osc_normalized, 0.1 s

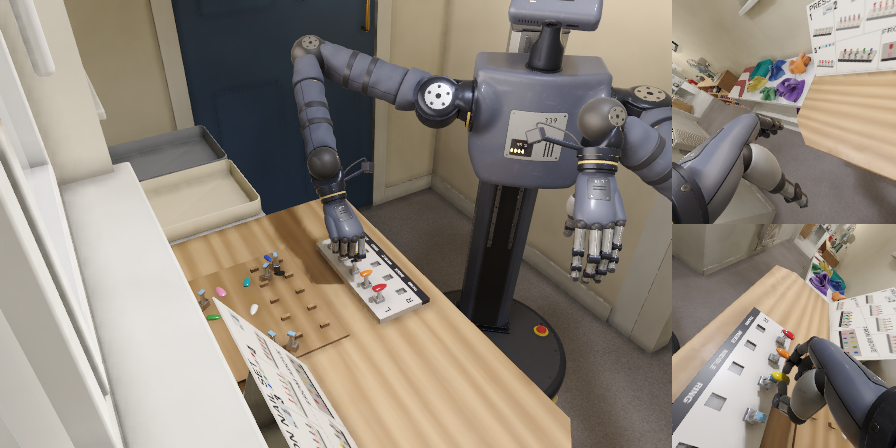R 353 -385 68, 1 0 -100, 81 59 0, 4, tips 18 32 107, 18 59 108, 7 45 64, -10 42 57, -22 41 52. L 527 25 277, 0 0 -100, -100 0 0, 96, tips 15 12 123, 21 -106 124, 4 -106 125, -13 -107 122, -28 -104 102. Base. Camera 1306 -228 873, -79 -16 -59, -18 98 -2

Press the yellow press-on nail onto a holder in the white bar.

[0.000, 0.005, -0.012, 0.000, 0.000, 0.000, 1.00, 0.000, 0.000, 0.000, 0.000, 0.000, 0.000, 0.000, 0.000, 0.000, 0.000, 0.000, 0.000, 0.000, 0.000, 0.000, 0.000, 0.000, 0.000, 0.000, 0.000, 0.000, -1.00, 0.000, 0.000, 0.000, 0.000, 0.000, 0.000, 0.000, 0.000, 0.000, 0.000, 0.000, 0.000, 0.000, 0.000, 0.000, 0.000, 0.000, 0.000]
